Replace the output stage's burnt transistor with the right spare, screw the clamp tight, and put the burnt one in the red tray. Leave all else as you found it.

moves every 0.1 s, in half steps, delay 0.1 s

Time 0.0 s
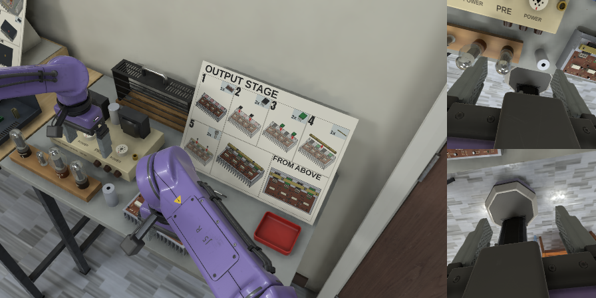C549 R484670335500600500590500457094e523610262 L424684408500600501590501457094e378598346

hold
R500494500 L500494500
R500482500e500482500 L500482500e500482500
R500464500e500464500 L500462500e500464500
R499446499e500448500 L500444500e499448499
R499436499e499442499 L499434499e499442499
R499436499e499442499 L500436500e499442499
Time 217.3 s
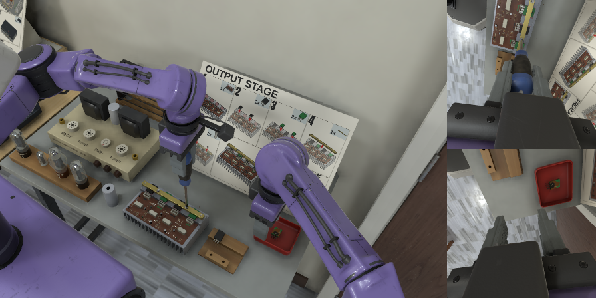C549 R530685357500600500553500585046e556626277 L485668381498600501550500587028e410631414

L501508501499532501500
hold
L500508500
hold
hold
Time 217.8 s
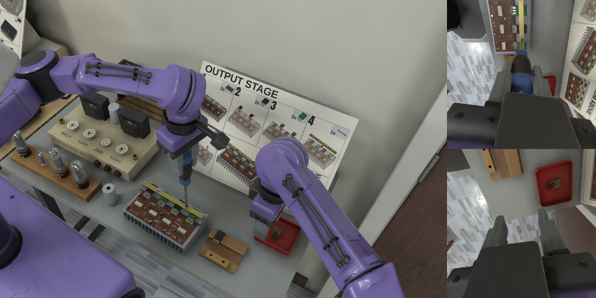C549 R530684357500600500553500585046e556626277 L484668381498600501569501572028e411634414

L500496500
L500484500500492500500e501492499
L500482500500450500500e494472500
L500484500500402500500e489452500
L499492499500364500500e484436499
L499496499500348500500e483432498
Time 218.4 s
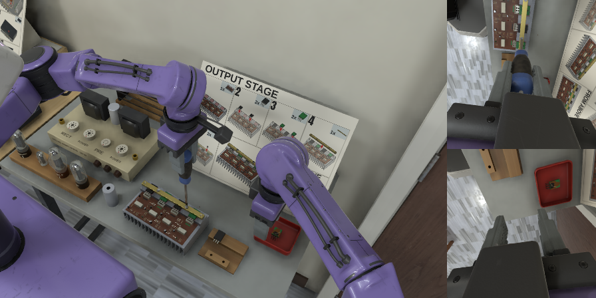C549 R530685357500600500553500585046e556627277 L485666381498600500553501585028e410630414

L500498500500342500500e484430494
L501498501500340500500e484430491
L503500500500340500500e485430486
L501500499500340500500e487432482
L501500499500340500500e488432478
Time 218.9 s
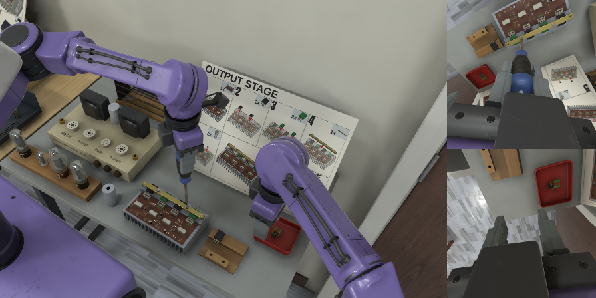C549 R530685357500600500553500585046e556626277 L485665382498600498450501586028e407616413

L500498500500340500500e489432476
L501498501500340500500e490432472
L501498501500340500500e492432468
L501500501500340500500e494432462
L500498500499340501500e495432458
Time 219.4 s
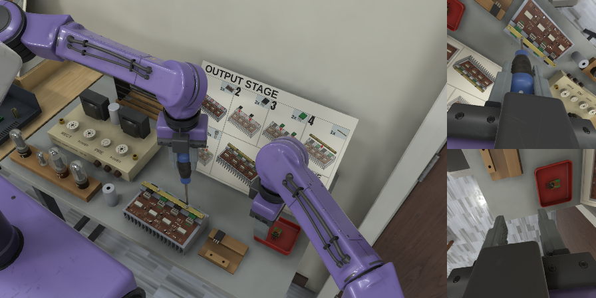C549 R530685357500600500553500585046e556626277 L485666382501600498400501493028e405603408

L499498501499340501500e497432453
L499498501500340503500e501434449
L499500501501340501500e503436443
L500498500501340501500e506438437
L500500500500340500500e506440432
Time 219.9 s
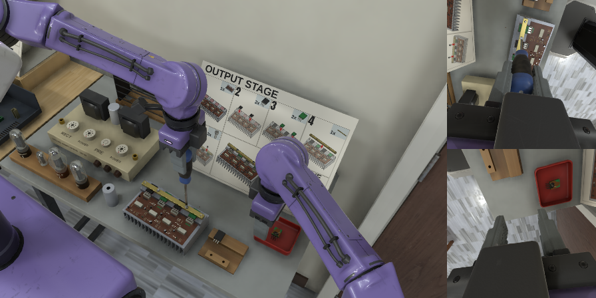C549 R530685357500600500553500585046e556626277 L484666383502600499462500408028e404589398

L499498501500340500500e508442426
L499500501500340500500e512446422
L499498501500340500500e515452419
L499498501500340500500e518458416
L499498501501340501500e521464413
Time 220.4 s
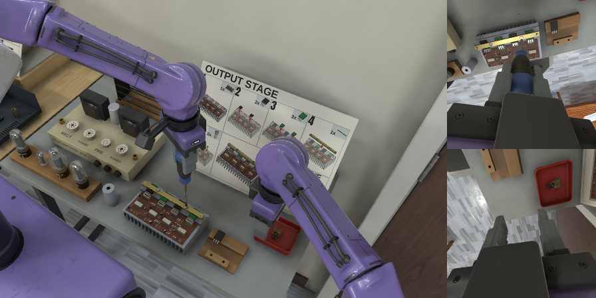C549 R530685357500600500553500585046e556626277 L484666382501600501566500425028e407578384

L499498501501340501500e523470410
L499498501501340501500e521480424
L499498501500340500500e514488450
L499500499500340500500e512492457
L499500499500340500500e518492446
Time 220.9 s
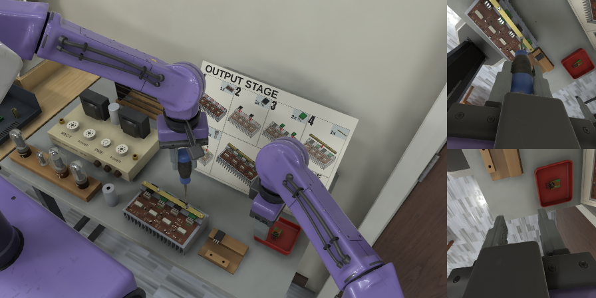C549 R530685357500600500553500585046e556626277 L484666381499600501596501526028e411572368

L499500499500348500500e523494434
L500498500501390501500e518496446
L500498500503438500500e510500468
Le504500487
L499500501500492500500
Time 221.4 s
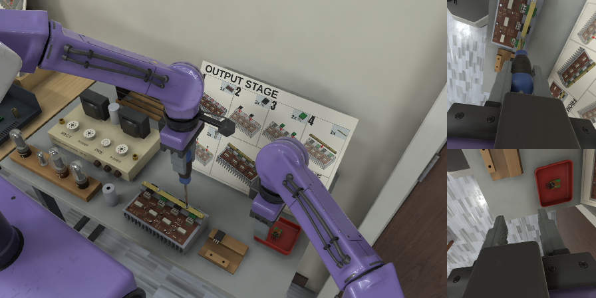C549 R530685357500600500553500585046e556626277 L485665381498600500539501592028e414571358

hold
hold
hold
L500512497
L500522497501508501500
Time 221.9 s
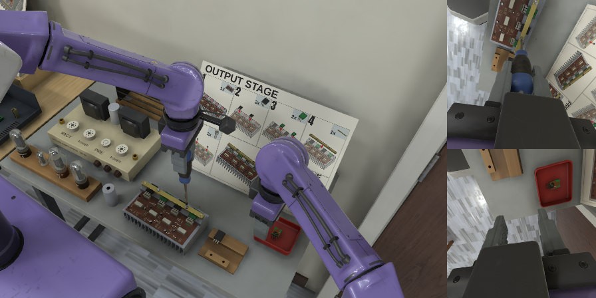C549 R530685357500600500553500585046e556626277 L485666381498600500536501593028e414571358

L500522497501544501500
L501514499500588500500
L500510500500622500500
L500510503497638500500e478512580
L502508504497642500500e475516586
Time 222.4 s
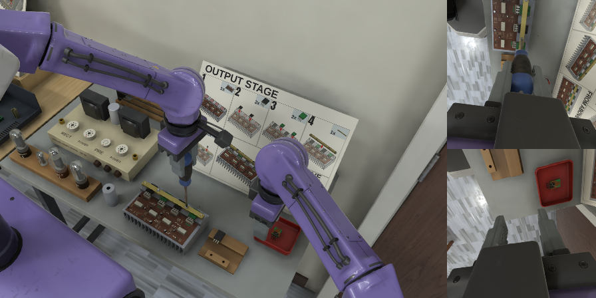C549 R530684357500600500553500585046e556626277 L485668380498600502567500575029e414572362

L500508503497644500500e477522590
L501508501497646500500e477528587
L501508501499638499500e479532582
L501508501497602500500
hold
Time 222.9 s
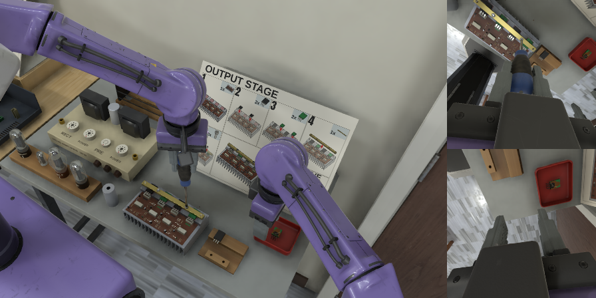C549 R530685357500600500553500585046e556627277 L484668381500600504599501486028e409576378

L501508501499524499500
hold
hold
hold
L500508500499546499500
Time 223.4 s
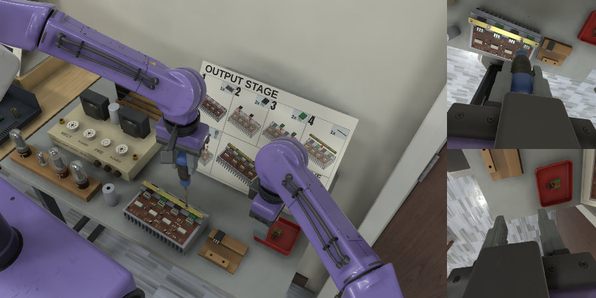C549 R530684357500600500553500585046e556627277 L484668381500600503592501462028e408578382

L501508501499592499500e488530554
L500508500499630499500e486544574
L501508501497638500500e486552577
L501508501497604500500
hold
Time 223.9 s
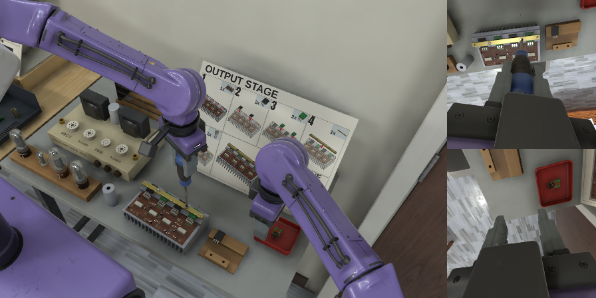C549 R530684357500600500553500585046e556626277 L484668381502600503557501418028e406582390

L500508500499524499500
hold
hold
hold
L501508501499546499500
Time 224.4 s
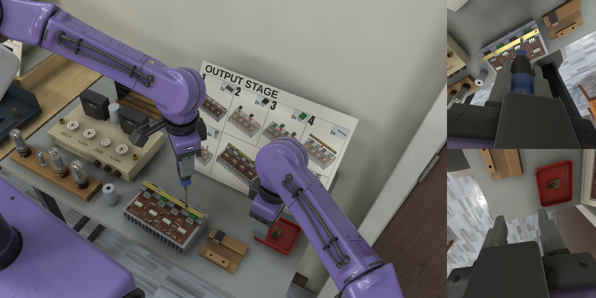C549 R530684357500600500553500585046e556626277 L484668382502600502534501406028e405585394

L501508499499592499500e496542543
L501508499499630499500e495560555
L500508500497636500500e497564557
L501508501496602499500
L501508501496560499500
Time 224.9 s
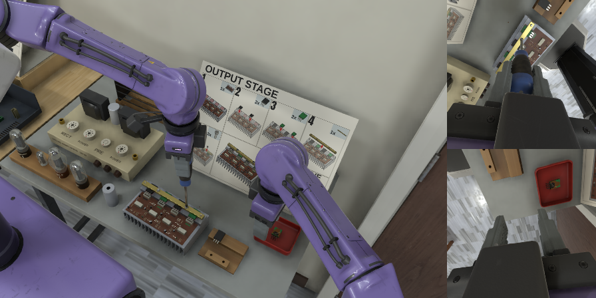C549 R530685357500600500553500585046e556627277 L484668382502600501478501402028e405592400

hold
hold
hold
L501508499499502499500
L501508499499526499500
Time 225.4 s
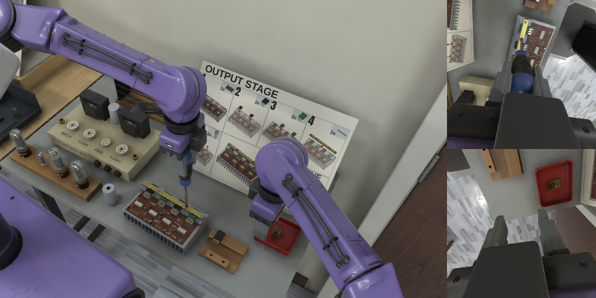C549 R530684357500600500553500585046e556626277 L484668382502600499454500411028e405595403

L500508497499570499500
L500508497499612499500e500554533
L500508497499638499500e502566540
L500508500496622499500e501562534
L500508500496582499500e501542523
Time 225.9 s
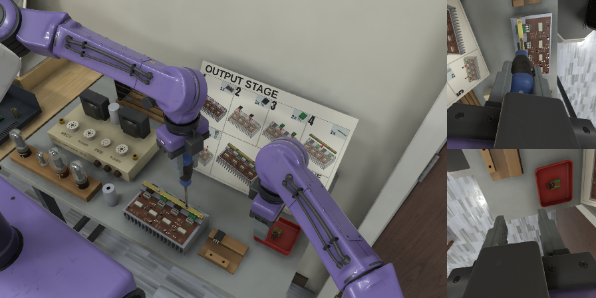C549 R530685357500600500553500585046e556627277 L485668382501600499418500442028e405601406

Le499524513
hold
hold
hold
L500508500499546499500
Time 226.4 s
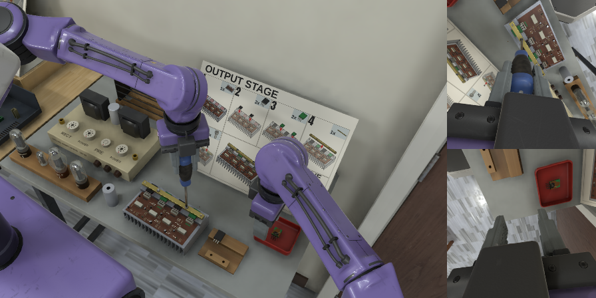C549 R530684357500600500553500585046e556626277 L485668382501600498404500474028e405605409

L500508500499584499500e504542517
L500508500499584499500
hold
hold
L500508500499510499500
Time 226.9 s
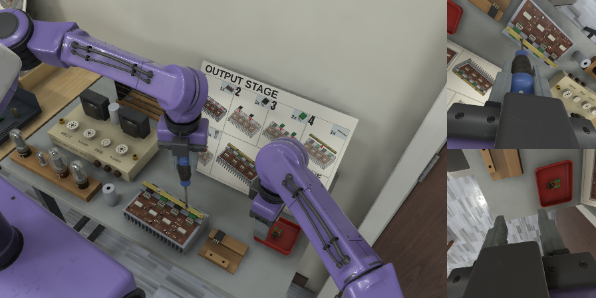C549 R530685357500600500553500585046e556627277 L485668382500600497401500510028e406609410

hold
hold
hold
L501508499499546499500
L500508500499584499500e506542514
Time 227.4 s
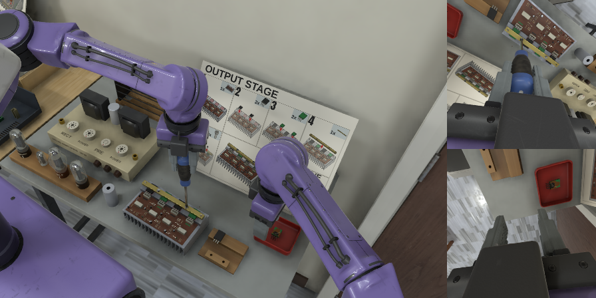C549 R530684357500600500553500585046e556627277 L485668382500600497401500513028e406610411

L500508500499584499500
L500508500497556500500
hold
hold
hold
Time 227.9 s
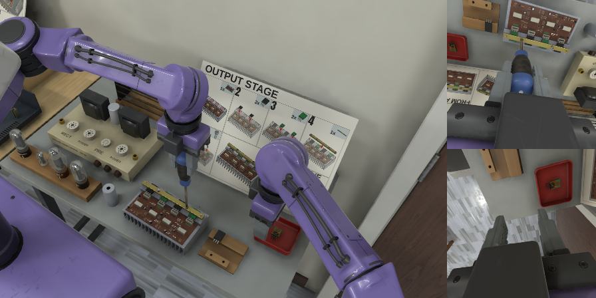C549 R530684357500600500553500585046e556626277 L485668382499600497413500549028e407614412

hold
L501508499499522499500
L500508500499540499500
L500508500499556499500
L500508500499558499500e505534507
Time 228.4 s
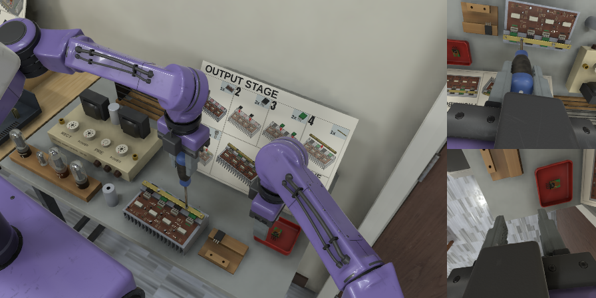C549 R530684357500600500553500585046e556626277 L485668382498600498419500559028e407615412

L500508500499546499500
hold
hold
hold
L501508499
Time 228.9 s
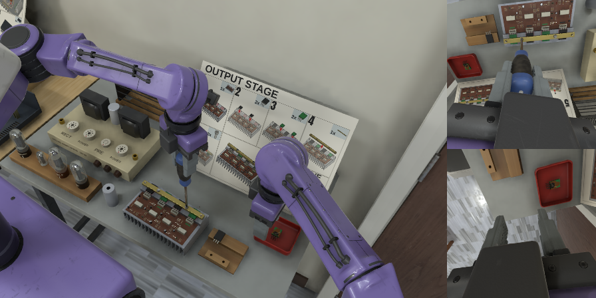C549 R530684357500600500553500585046e556627277 L485668382498600498434501575028e407619413

hold
L501508499500500500500
L501508499500492500500
L501500499499488499500
L500488500
L497480503497468500500
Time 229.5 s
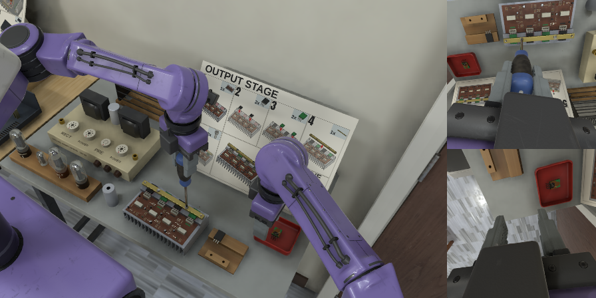C549 R530685357500600500553500585046e556627277 L485668382498600498431500573028e408618413

L489474506499428499500e480460495
L482478511500388500500e470444491
L476484514501364501500e464438489
L475488515499356501500e461436486
L475492518499354501500e461438483
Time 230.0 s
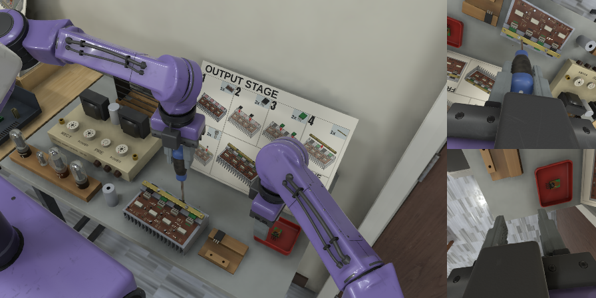C549 R530684357500600500553500585046e556627277 L482664384500600497402501521028e403610412

L475496518499352501500e461438480
L475498518500352503500e465440476
L475498518501352501500e466440472
L475498518501352501500e469440469
L474498519501352501500e470440464
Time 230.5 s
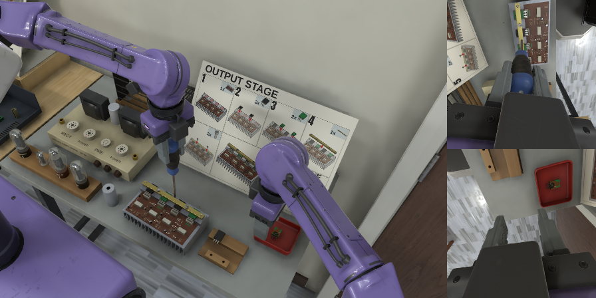C549 R530685357500600500553500585046e556626277 L477663387502600498431500427028e396598408

L474500519500352500500e472440460
L472500518500352500500e476442456
L472502518500352500500e480444451
L471504517499352501500e484444447
L472504518499350501500e491446442
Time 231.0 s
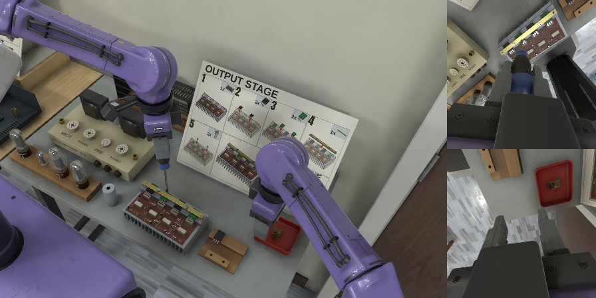C549 R530685357500600500553500585046e556626277 L471664390503600501527500404028e390586400

L474506517500350500500e495446438
L474510517501352501500e502450433
L479510514501376501500e506460443
L486506509500420500500
hold
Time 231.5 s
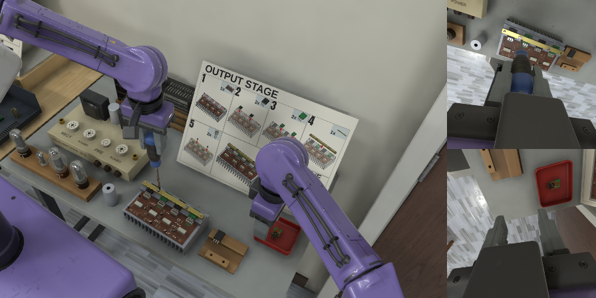C549 R530685357500600500553500585046e556627277 L466666393500600502595501469028e390576388

hold
hold
hold
L497500500501502501500
L496502502501504501500
L496510502
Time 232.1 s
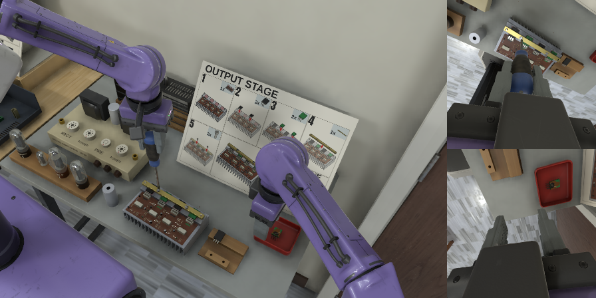C549 R530685357500600500553500585046e556626277 L465666393500600503598500478028e390575386

L497518500500510500500
L499518499500542500500
L501512499500580500500
L499508499500612500500e480544560
L500508500497626500500e476554570
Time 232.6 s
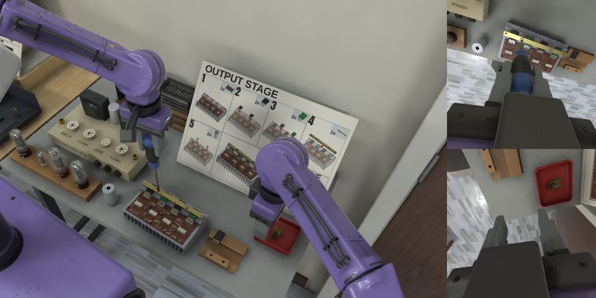C549 R530684357500600500553500585046e556626277 L465667393501600504589501454028e389576388

L499506501497630500500e476558570
L499506501497632500500e481558564
L499506499497632500500e484558559
L499506499499632501500e488560551
L499506499499632501500e491560548
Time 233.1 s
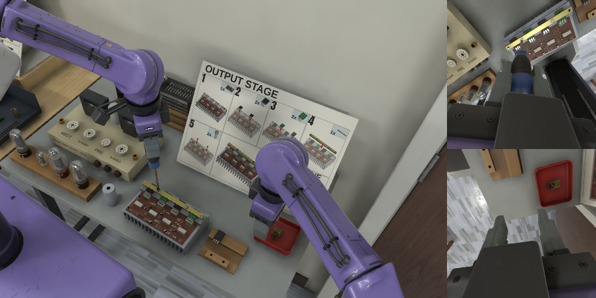C549 R530685357500600500553500585046e556626277 L465668394503600502519501402028e385586400

L499504499499634501500e492560544
L499504499497634500500e495556541
L497504500497634500500e497556535
L497506500497634500500e500554533
L499506499499634501500e501556531
